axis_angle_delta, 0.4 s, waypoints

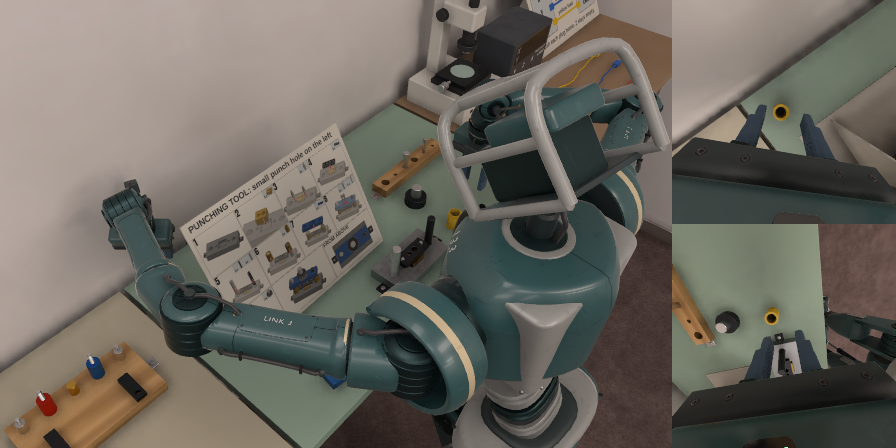R 323 -300 162, -1 0 -100, -100 -9 1, 31. L 653 306 115, 27 -24 -93, -67 -74 0, 49. Base. Camera -219 629 1066, 51 -49 -71, -68 -73 1

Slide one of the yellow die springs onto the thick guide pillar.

right position: 0.0 0.0 0.0
left position: -0.2 0.1 -8.1; rotation: -0.28 -0.34 0.90 2.5
base: 0.0 0.0 0.0
